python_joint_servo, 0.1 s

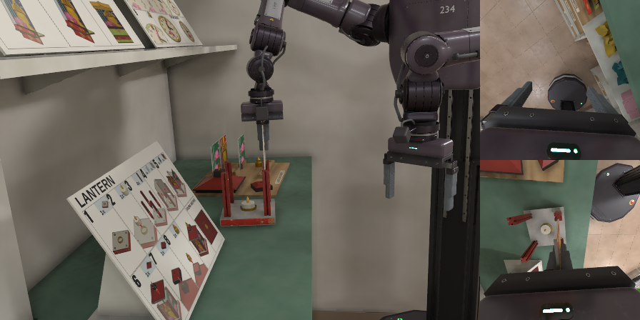R joints -49 133 29 107 -55 18 98, 466 -314 206, 0 0 -100, -68 73 0, 2. L joints 83 33 -92 89 -84 -6 145, 503 144 160, 0 0 -100, 0 -100 0, 110. Torso joints 829. Base. Camera 1336 541 479, -65 -72 -25, -73 68 -7
right.servo_j([-0.852, 2.320, 0.504, 1.866, -0.964, 0.306, 1.706])
right.gripper.move(0.002)
left.servo_j([1.444, 0.581, -1.601, 1.551, -1.467, -0.105, 2.537])
left.gripper.move(0.110)
torso.move(0.829)
base.move(0.000, 0.000, 0.000)

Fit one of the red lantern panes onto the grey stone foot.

right.servo_j([-0.866, 2.322, 0.504, 1.865, -0.955, 0.297, 1.709])
right.gripper.move(0.000)
